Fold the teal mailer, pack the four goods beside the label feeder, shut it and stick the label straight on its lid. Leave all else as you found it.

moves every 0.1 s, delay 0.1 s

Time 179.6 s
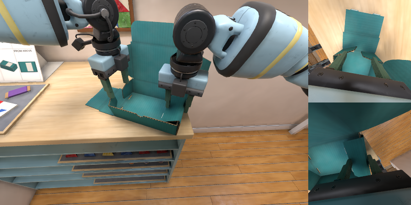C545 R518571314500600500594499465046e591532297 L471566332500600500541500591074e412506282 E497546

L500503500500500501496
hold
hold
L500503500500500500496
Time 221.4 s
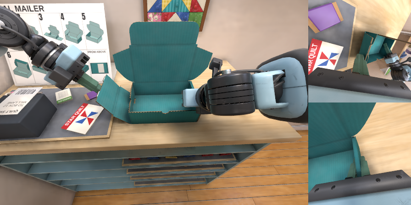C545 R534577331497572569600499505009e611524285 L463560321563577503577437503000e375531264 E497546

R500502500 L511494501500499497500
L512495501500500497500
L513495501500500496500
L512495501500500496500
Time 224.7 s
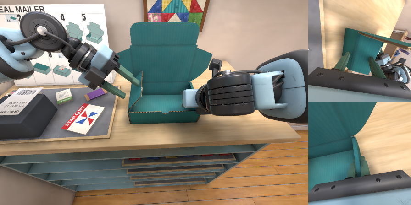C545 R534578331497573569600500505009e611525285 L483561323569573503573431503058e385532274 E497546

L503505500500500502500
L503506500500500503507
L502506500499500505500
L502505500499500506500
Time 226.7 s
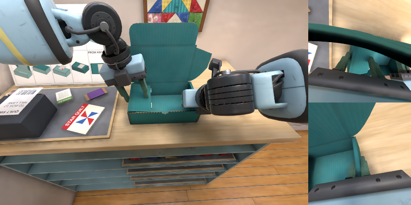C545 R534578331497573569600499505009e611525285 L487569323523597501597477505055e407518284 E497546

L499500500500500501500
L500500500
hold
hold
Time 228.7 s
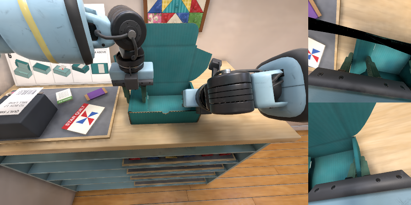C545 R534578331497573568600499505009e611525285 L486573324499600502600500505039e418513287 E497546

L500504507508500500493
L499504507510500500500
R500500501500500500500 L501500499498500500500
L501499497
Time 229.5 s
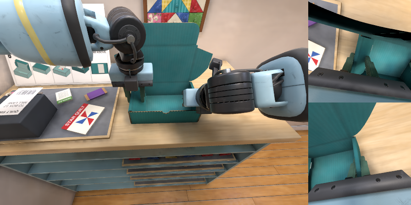C545 R535578331498574568600499504009e611525285 L485573325499600508600501505033e417512286 E497546

L501500501501500500500
L500501502505500500500
L499502504508500500500
L498502505510500500500
L498503506510500500500
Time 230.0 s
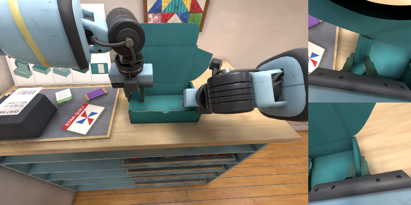C545 R535578331498574567600499504009e611525285 L485573326499599514600500505032e416512286 E497546

L498503506510500500500
L498503506510500501496
L497503505509500501500
L498502504509500501500
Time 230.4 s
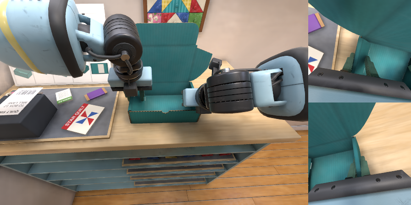C545 R534578331498574567600499503009e611525285 L485574328499596528600500505031e414510284 E497546

L498501504509500501500
L499501503509500500500
L498501503508500500500e500494497
L498501503508499501495
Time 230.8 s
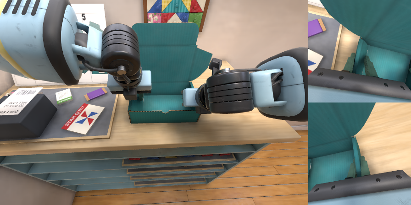C545 R534578331498574567600499503009e611525285 L484574329498591541600500505028e413509283 E497546

L499501503508499501500
L499501503508500501500
L499501503508500501500
L498501503508500501500
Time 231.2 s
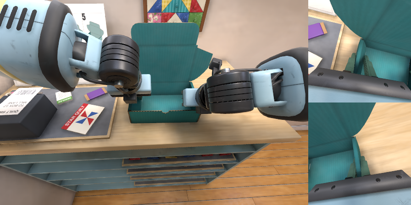C545 R534578331498574567600499503009e611525285 L484574330497586551600500505024e413507283 E497546

L498502503508500500500
L498502503508500500490
L497502502508499501500
L496502501508499502500
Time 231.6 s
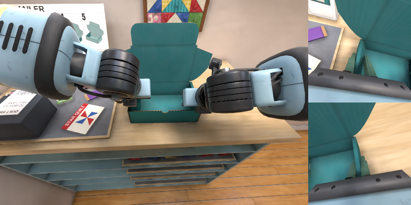C545 R534578331498574567600499503009e611524285 L484574331498579561600499504024e413507282 E497546

L496503501508499502500
L496504500507499502500
hold
L497505500500498502495
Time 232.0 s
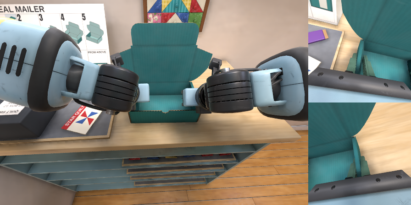C545 R534578331498574567600499503009e611525285 L483574331499571570600498503018e412507282 E497546

hold
hold
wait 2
L497503500
L497502500499498502490
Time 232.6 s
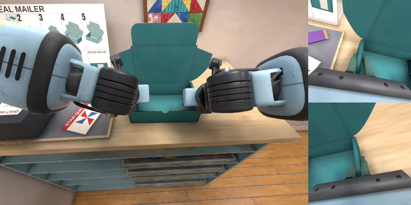C545 R534578331498574567600499503009e611525285 L483574331499571571600498504018e412507282 E497546

L496501500
L496501500
L497502500499499502494
L497501500499499502494
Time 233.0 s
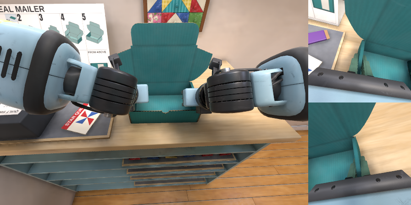C545 R534578331498574567600499503009e611525285 L482573331498570571600498504010e412507282 E497546

L497501500499499502495
hold
hold
hold
hold
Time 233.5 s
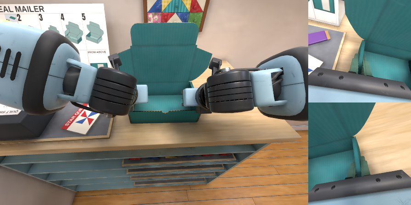C545 R534578331498574567600499504009e611524285 L482573331498570571600499504009e412506282 E497546

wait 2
L498503501499498501507
L498505501
L498508501
L498511501
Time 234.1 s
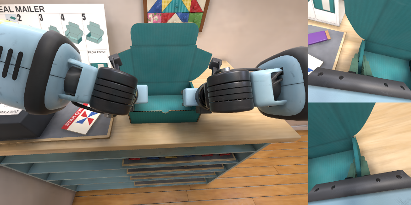C545 R534578331498574567600499503009e611525285 L482574331497571571600500504010e412507282 E497546

L498512501499499500507
L498512500
L498510500
L498511500
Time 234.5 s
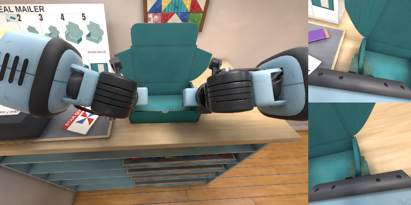C545 R534578331498574567600499503009e611525285 L482576331498570571600499504010e412508283 E497546

L498511500
L498512500500498501500
L498512501
L498513501
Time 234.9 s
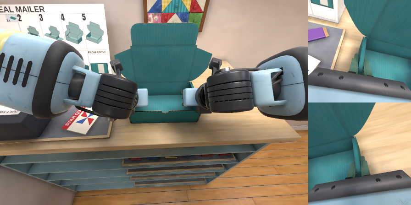C545 R534578331498574567600499503009e611525286 L482577331498571570600499504010e412509283 E497546

L498513501
L497513501
L497513501
L498514501
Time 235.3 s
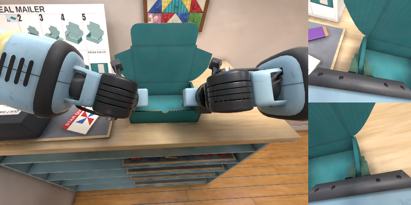C545 R534578331498574567600499503009e611525286 L482577331498572570600499504010e412509283 E497546

hold
hold
hold
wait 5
R500500501501500500525 L497510501502499501524
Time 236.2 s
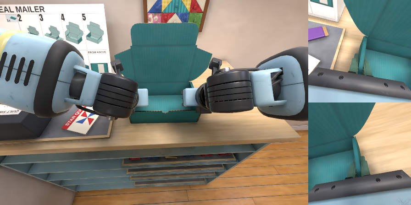C545 R534578331498574567600499503009e611525286 L482578331498572569600499504009e412509283 E497546

L497507501
L498505501
R500501500501499499500 L498503502
R499499500502499500500 L500501502502499500500
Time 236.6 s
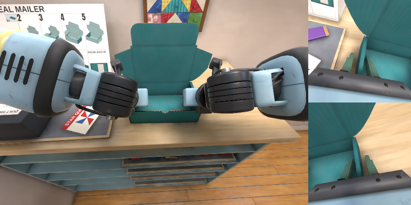C545 R534577331498574568600499503034e611524285 L481577331497572569600500504033e412509283 E497546

R499496498503499501506 L500497501500499500507
R500486494504499501500 L502487497497500500500
R502476490 L502477492494501500529e494491494
R503474490501500504500 L500476490490501500500
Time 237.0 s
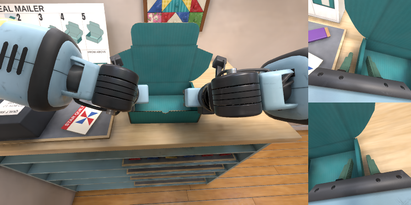C545 R534573329497571571600500505040e612524284 L482574329496575566600500505047e412507282 E497546

R503477493499500508500 L497481491487502500500e487501495
R504479495498501509500 L496483492486503500500e486508497
R504480495498501509500e514495486 L496483492487504500500
R502487496 L498488495492503499500
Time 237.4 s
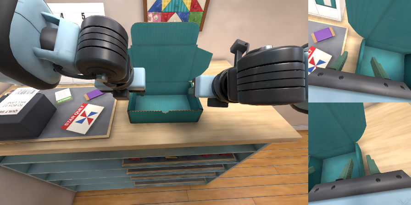C545 R536563325490571570599511504040e617521279 L481565325499586551600501501069e407507280 E497546

R501496498499500502500
L500502500
hold
hold
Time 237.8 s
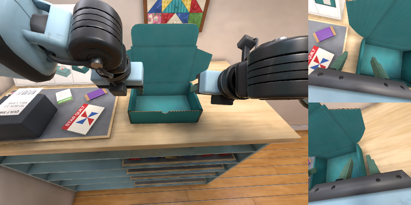C545 R536561325487571569599514504040e620520277 L480564325500588547600500499069e406507279 E497546

hold
hold
L501500500
hold
hold
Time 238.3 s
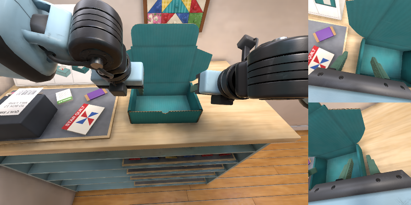C545 R536561325487571569599514504040e620520277 L480564325500588547600500499069e406507279 E497546

hold
R502497501495503504496 L492500497497501501530
R504494502490506509500 L485499495494502501500
R505491503488506510500 L482498494492503500500
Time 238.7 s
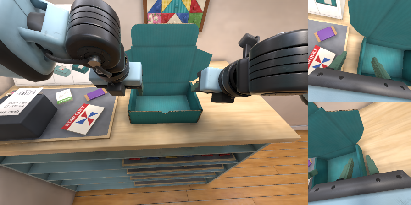C545 R537560325486574566598518500036e620520277 L478563324500590544600501498082e405507279 E497546

R504491502488506510500 L482498493492503500500
R504491502488507510500 L482499494492503501500
R504492502488507510500 L483499494492503501500
R504492503488506510500 L483498493493503501500
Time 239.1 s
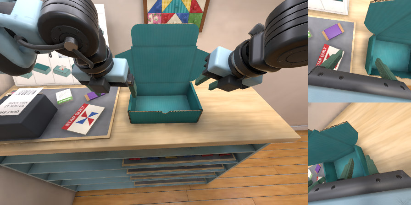C545 R539557326480582553594532486036e623520274 L471563321501594534600501494099e398509276 E497546

R504491502487506510500 L482498493493503501500
R503490502487506510500 L483498493492504500500
R503491502488507510500e502499497 L483498493492503500507
R504491503488507510500 L483500494493503501500
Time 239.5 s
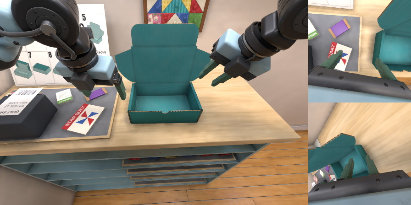C545 R540553327472588539586541471036e624521273 L463562318503597523599500488101e393510273 E497546

R504490502488506510500 L484502494494503502500
R504490502488506510500 L484503494495503501500
R504490503488507510500 L484504494495502501500e491502494
R504490503488507510500 L483504495494502501500
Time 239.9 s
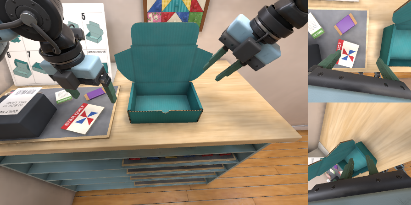C545 R542548328462589526576546454036e624521272 L456562315502599514599500484106e388512271 E497546

R504491503488506510500 L483503496494503501500
R504491503488506510500 L483504496494503501500
R503490503488506510500 L484504496495502501500
R501490504488507510500 L483504495495502502500
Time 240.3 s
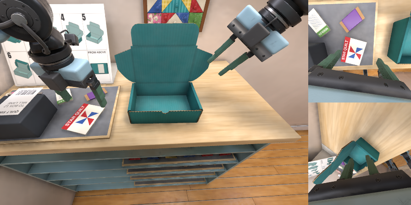C545 R544544329450586515564547439036e625522273 L449564313501600506598500480106e385515268 E497546

R499490506488507510500 L484503496495503502500
R498490507488506510500 L489501498
R497491507488506510500
R498491507488507510500
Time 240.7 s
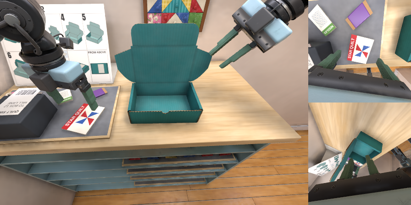C545 R543539332439579505550543425036e624524274 L444565312499600500597501477106e382516266 E497546

R498490506488507510500
R498490506488506510500
R497491507488506510500
R498490507488507510500e498501502
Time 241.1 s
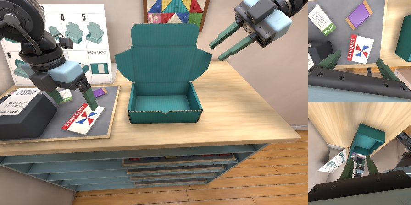C545 R542535335428569498536535413036e622525276 L444565312499600500597501477106e382516267 E497546

R498489507488507510500 Le501497499
R498489508488506510500
R498489508488506511500
R497490508488507510500 L500501500
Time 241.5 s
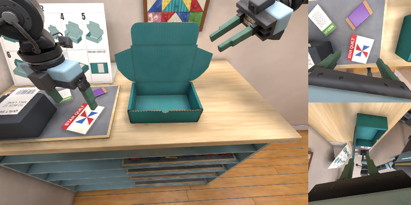C545 R541530338418557493523522405036e621526278 L444564312499600500597501477106e382515266 E497546

R498490509488507510500
R498489508488506510500e498511505
R499490508488506510500
R499490508488507510500e498515504
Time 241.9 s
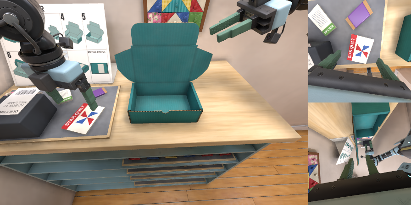C545 R541526341410543492512507401036e620529280 L444565312499600501597501477106e382515266 E497546

R499490508489507510500
R499494505493504506500
R500497502
hold
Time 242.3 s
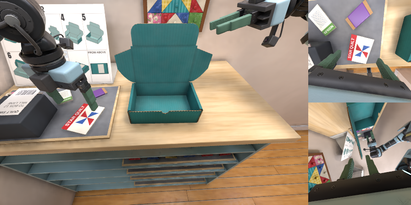C545 R540523344405532495504495400036e619534281 L444565312499600500597501477106e382515266 E497546

hold
L501509500499500500497
L502519500499500499500
L501524499500500499497
